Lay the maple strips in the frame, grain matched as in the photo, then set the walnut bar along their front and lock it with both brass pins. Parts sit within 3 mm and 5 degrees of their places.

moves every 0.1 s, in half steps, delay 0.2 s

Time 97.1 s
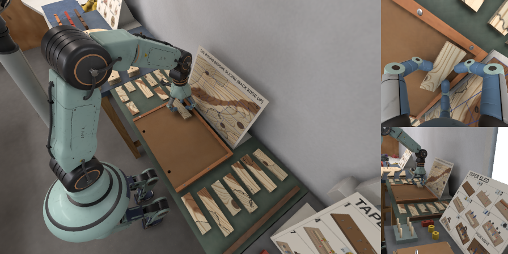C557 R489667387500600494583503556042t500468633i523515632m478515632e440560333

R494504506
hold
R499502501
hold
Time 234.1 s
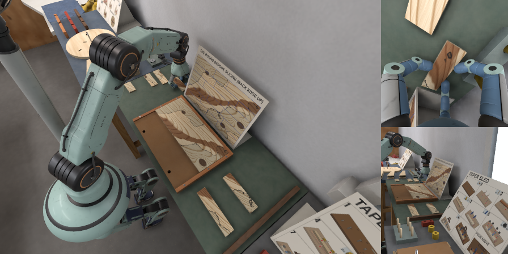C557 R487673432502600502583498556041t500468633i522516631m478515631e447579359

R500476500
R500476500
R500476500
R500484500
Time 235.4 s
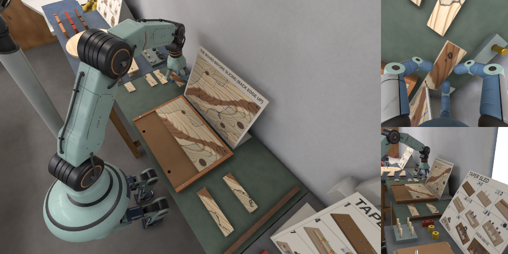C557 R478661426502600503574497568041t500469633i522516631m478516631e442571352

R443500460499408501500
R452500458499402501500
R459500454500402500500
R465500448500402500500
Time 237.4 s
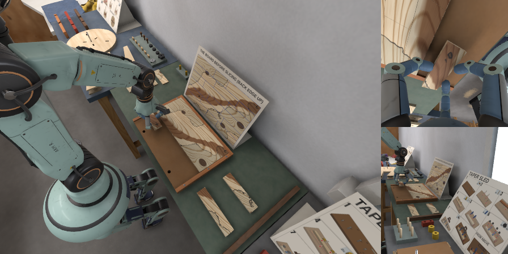C557 R455664364495600499417495445041t500469633i522516631m479516631e419550307

R500500500499500499500
hold
hold
hold
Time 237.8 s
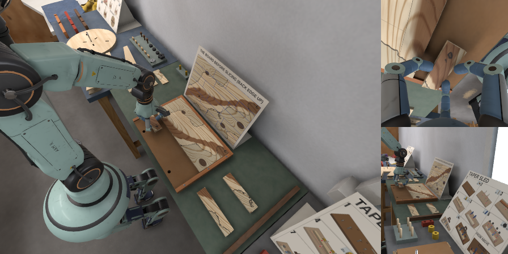C557 R455665364496600498417495445041t500469633i522516631m479516631e419550308

R501506501500502497500
R500514503
R500516503
R500512503
R497508503
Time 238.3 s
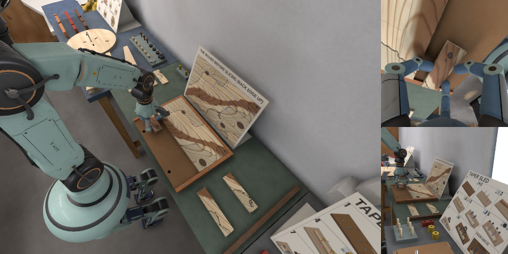C557 R455667364497600498416496445041t500469633i521516631m479516631e420550309

R496504504
R496504504
hold
R499504501
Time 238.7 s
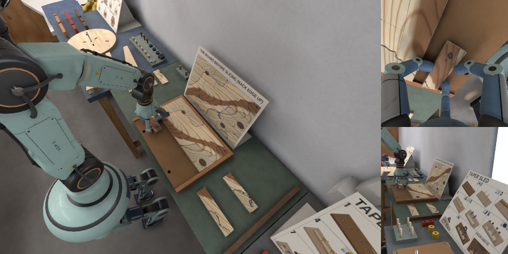C557 R455668365498600498416497446040t500469632i522516631m479516631e421550309

hold
hold
R499504501500500500500t500505500i499496500m501496500
R499502501501500499500t500501503i503499503m496499503
R499496501503498494500t500497505i508502506m491502507
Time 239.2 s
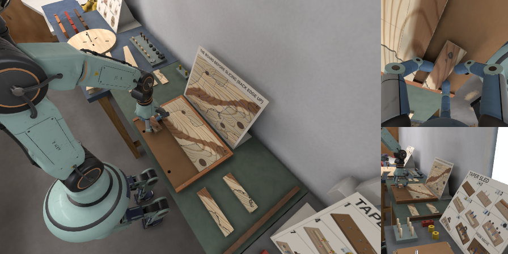C557 R455668365499600499416498446040t500469633i522516632m479516631e420550309

R499492501506498492500t500495504i510503506m489503507
R497492500509500486500t500495502i510503505m490502505
R497494500510500485500t500497501
R501494501509500486500i502500501m498500501
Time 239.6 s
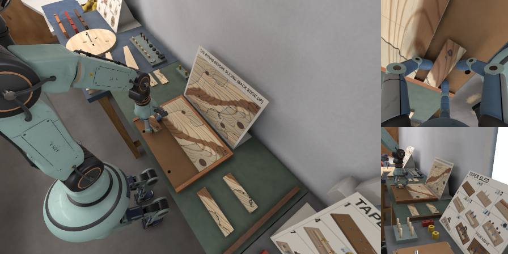C557 R455667365505600503416506445055t500465637i531518638m469519638e418549305

R506498503506500492500
R513500507m501500500
R520500512t500499501i499500500
R524500516
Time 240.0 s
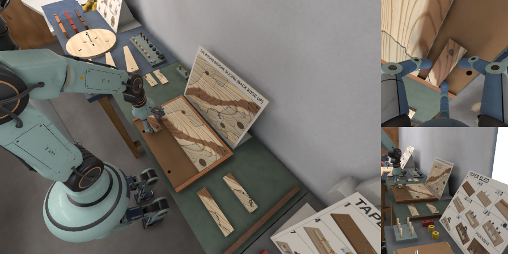C557 R457666366512599508417514446058t500464638i533519639m467519639e416549302

R525500518
R515500510
hold
R499494499i500498500m500497500
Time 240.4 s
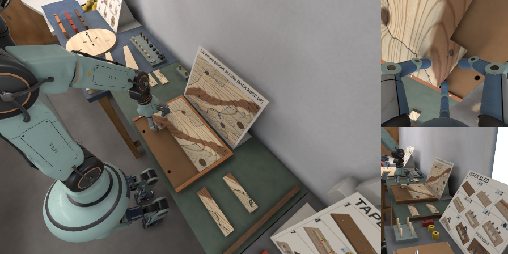C557 R460666369511599507417513446060t500463639i532521639m468521639e418549306

R494488494500500500500i500497500
R503478486i500497499
R519470476499502501500i500499500
R546476456499512501500
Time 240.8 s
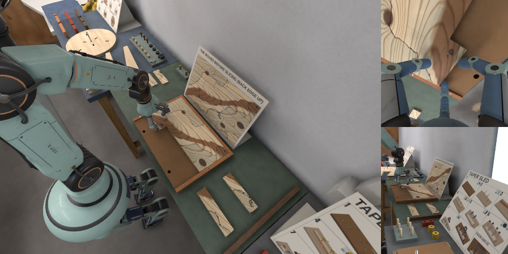C557 R460663368511599507417514446058t500463639i532518639m468518639e416549303

R568484438500524500500i500501500
R575492431499550501500
R574498433499576501500
R571502438499590501500
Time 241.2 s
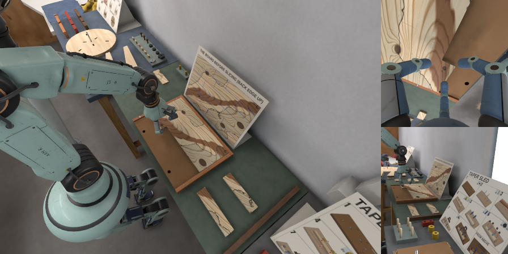C557 R475659354511599504405512471058t500463639i532518639m468518639e413549303

R566502445499594501500
R565500446499596501500
R568500447499596501500
R569502445499596501500
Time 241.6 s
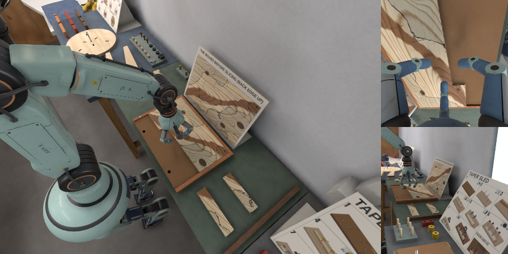C557 R489659341509600497408509539058t500463639i532519638m468518639e417549309

R571502444499598501500
R571502444500598500500
R572502442500598500500
R571500441500596500500m500501500
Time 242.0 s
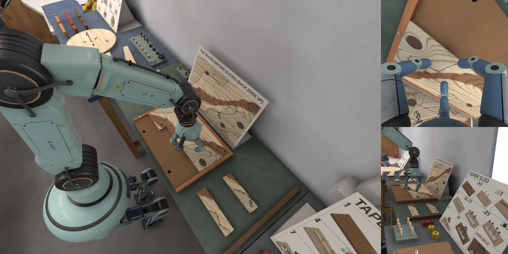C557 R503660331505600494449508586058t500463639i532519638m468518639e428552314

R572500440500596500500
R571502438500596500500
R572502434501596499500
R572500434500594497500
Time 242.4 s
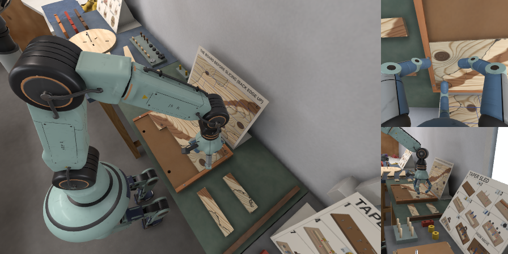C557 R520660316498600494527506596058t500463639i532519638m468519639e442557314

R574500430499590499500
R580504424500576497500
R585512419500558497500
R571526432500532497500
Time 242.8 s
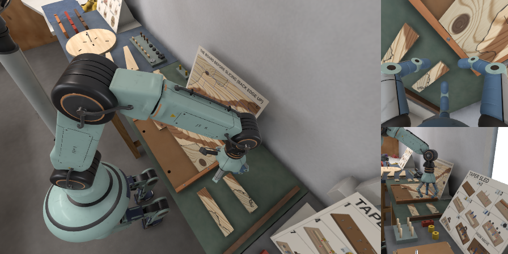C557 R534660302496600497574505566058t500463639i532519638m468519639e457564310

R549538450
R526538475499500499500
R509532492
R501518501
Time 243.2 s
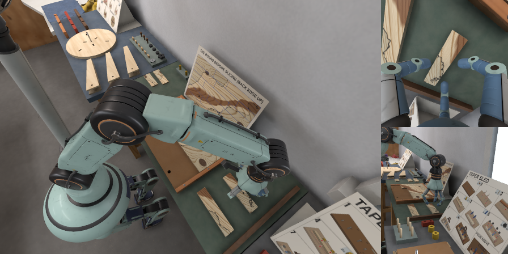C557 R546667291496600497583505555058t500463639i532519638m468519639e468573305

R499506501
hold
hold
hold
R500504500
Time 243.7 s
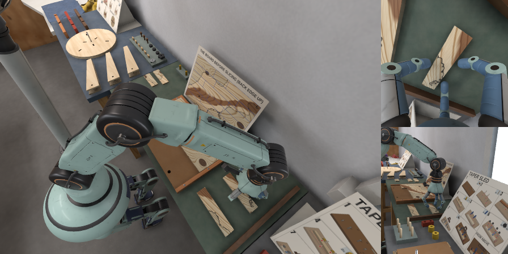C557 R546669291496600497583505555058t500463639i532519638m468519639e469573305

R499506501
R499512501501500499500
R500514500
R500512500
R500508500
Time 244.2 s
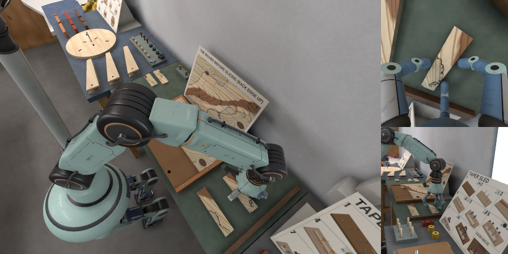C557 R546671291497600498583504555058t500463639i532519638m468519639e469573305

hold
hold
R500506500t500509495i490494494m510494494
R500510500t500507498i497498499m503498499
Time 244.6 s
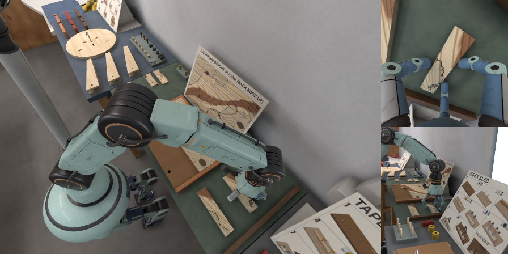C557 R546672291497600498583504555058t500463639i532519638m468519638e469573305

R499512501t500504498i495497498m506497498
R499508501t500502500i497498500m503498500
Rt500503498i497498499m503498499
R500510500
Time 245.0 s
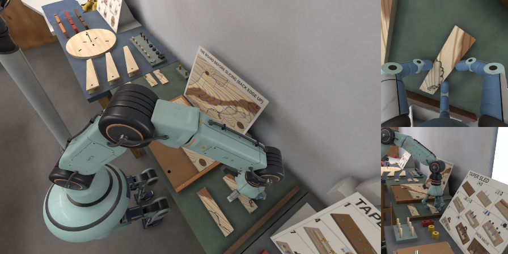C557 R546673291497600498583503555048t500467637i527516635m473516635e469574305

Ri497498498m503498498
R500506500t500506496i495496496m506496496
Rt500508495i495496496m505496496
R500500500
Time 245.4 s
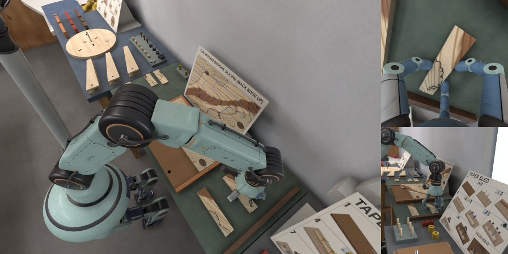C557 R546673291497600498583503555045t500467635i525515634m475515634e470574305

R500494500
R500488500
R500482500
R500476500
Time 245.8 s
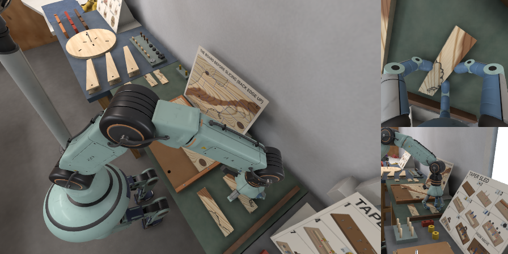C557 R546673291497600498583504555042t500468633i523516632m477515632e469574305

R500474500
R500476500
R500486500
hold
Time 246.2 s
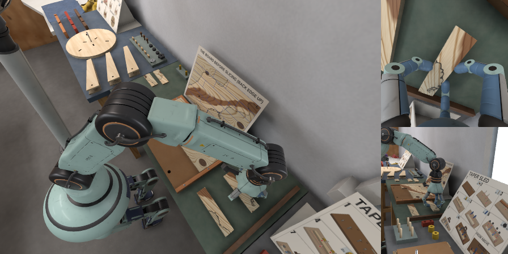C557 R546668291497600498583504555042t500468633i523516632m477515632e468572305

hold
R496488504
R487476510
R461472526
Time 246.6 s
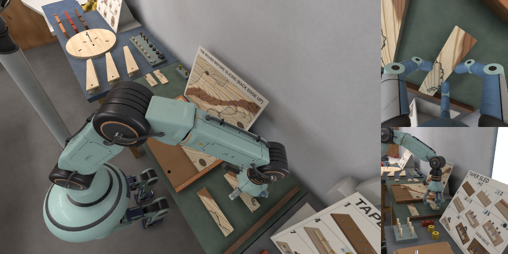C557 R545666291497600498583504555042t500468633i523516632m477515632e467572305

R435476545
R412484561
R401496570
R393502574500500503500
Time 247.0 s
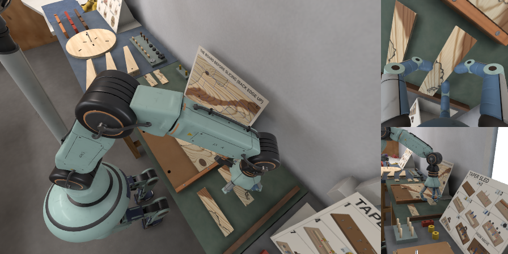C557 R536661298497600498583503555042t500468633i523516632m477515632e455563309

R395502575
R395500575
R393500574
R393500574
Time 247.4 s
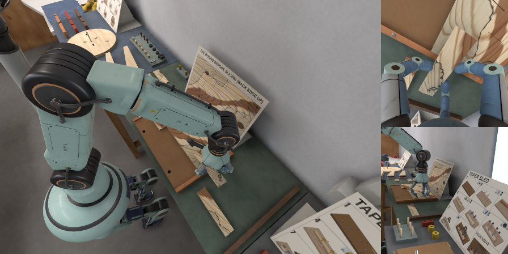C557 R513661314497600497583504555042t500468633i523516632m478515632e437555313

R396500574
R401506570
R411512563
R435518545
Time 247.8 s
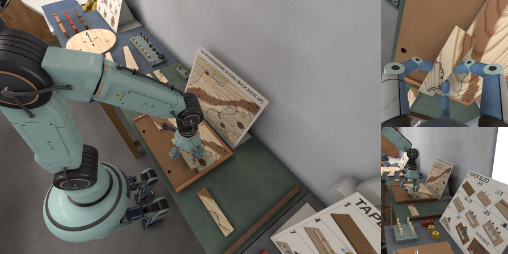C557 R490662330497600497583504555042t500468633i523516632m478516632e421550311

R463524527
R483522514
R497514506
R500510500t500506498i498495498
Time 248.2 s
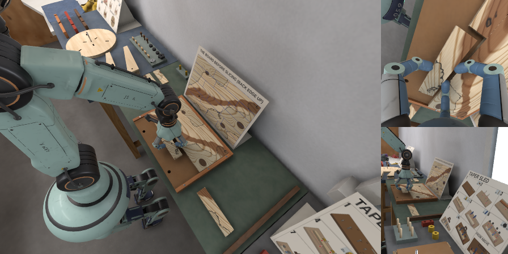C557 R478666339496600497583504555042t500468633i522516632m478516632e419550310

R500510500
R499510501
R498510504
R497506506
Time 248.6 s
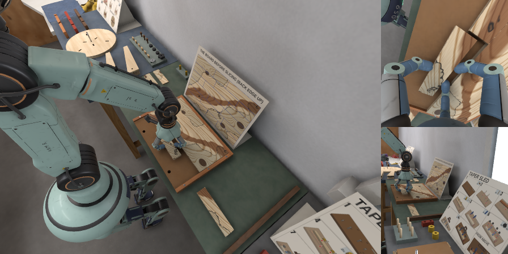C557 R477669339496600498583505555042t500468633i523515632m478515632e420550311

R496504507
R498504507
R500504506
hold
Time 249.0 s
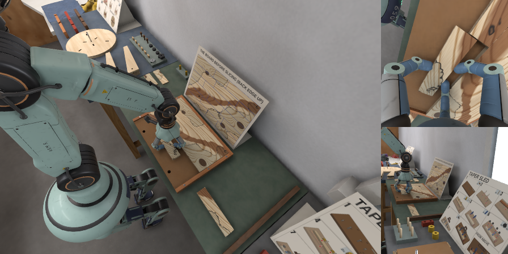C557 R476669340496600498583504555042t500467633i522515631m477515631e420550311

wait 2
R501502501500500500500t500504499i500498500m502499500
R500500503501500499500t500501500i501500500m501500500
R500492503502500496500t500498503i502501500m498501500
R500484503504500493500t500495506i504502501m496502502
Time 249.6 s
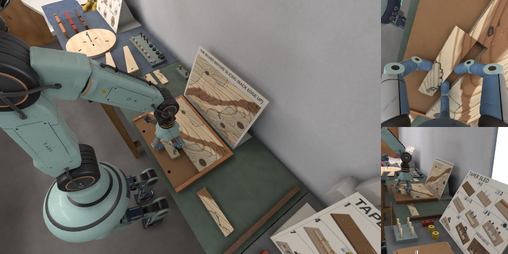C557 R476669340497600498583504555042t500467634i522515632m477515632e420550311

R499484501509500489500t500494507i508504507m492503507
R499486499512500483500t500496504i508503507m492503507
R501490501510500485500t500499500
R504494504507500487500t500502498
